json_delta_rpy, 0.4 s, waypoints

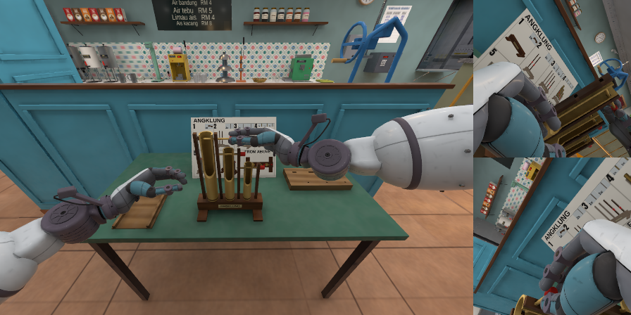R 690 5 310, 3 100 -3, 98 -4 -18, 2, tips 22 48 153, 34 70 154, 9 70 155. L 618 176 203, 1 -100 -1, -100 -1 0, 20, tips 21 -38 153, 30 -78 154, 5 -78 155. Base. Head 0 33. Camera 263 0 522, 84 0 -55, 0 -100 0

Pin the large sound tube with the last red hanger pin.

{"right": {"position": {"x": -0.1, "y": 6.6, "z": 0.3}, "grip": 0.00, "thumb": {"thumb_x": 0.8, "thumb_y": 10.3, "thumb_z": -3.2}, "index": {"index_x": -1.0, "index_y": -4.5, "index_z": -1.4}, "middle": {"middle_x": -0.3, "middle_y": -3.8, "middle_z": -2.0}}, "left": {"position": {"x": 0.0, "y": 0.1, "z": 0.0}, "thumb": {"thumb_x": -0.1, "thumb_y": -0.1, "thumb_z": 0.0}, "index": {"index_x": 0.0, "index_y": -0.5, "index_z": 0.1}}}
